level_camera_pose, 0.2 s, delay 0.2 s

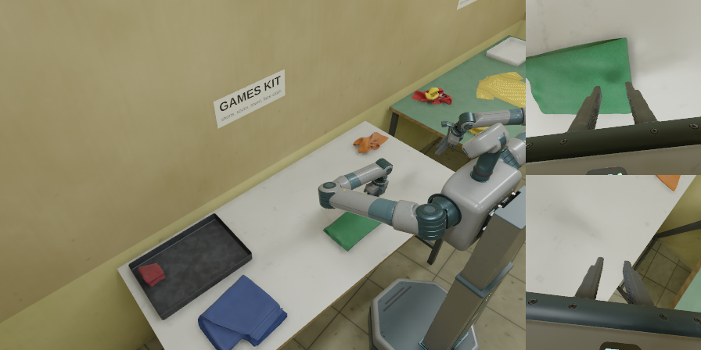R 886 1456 1641, -21 94 27, 39 -17 90, 38. L 455 1554 1324, -16 98 -13, 77 21 60, 46. Base. Camera 1625, -4 70 72, 100 6 0
R722864660479594527539483590038 L614889581484598487577521560046 B500500500

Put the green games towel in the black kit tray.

R721864660 L617890585483598486577522560046
